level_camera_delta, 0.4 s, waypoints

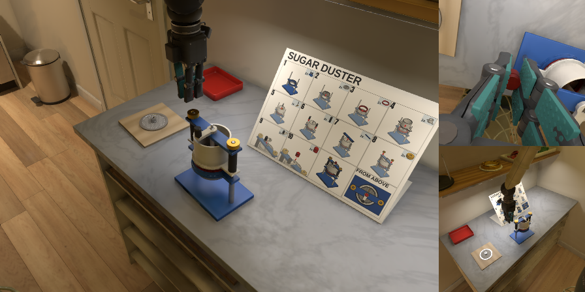R -71 446 727, 0 100 -1, 64 -1 -77, 13. Base. Camera 680, 0 65 76, 100 0 0

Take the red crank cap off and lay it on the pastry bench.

R483653534501500500494 B500500500
